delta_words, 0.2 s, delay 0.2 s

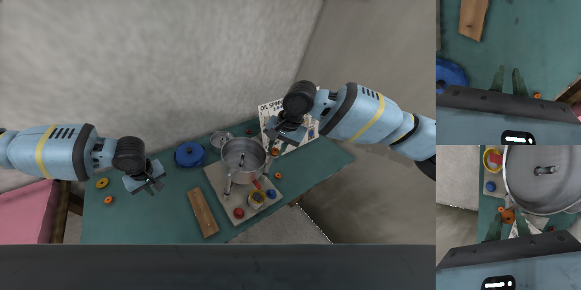R 209 402 342, 0 100 1, -81 -1 59, 28. L -228 501 236, 0 100 0, -78 -1 -63, 18. Base. Camera 634, 0 74 67, 100 0 0

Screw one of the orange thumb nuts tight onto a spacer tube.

R right 1 down 1 near 1 cw 52 tipleft 1 close 28 L right 0 B500500500
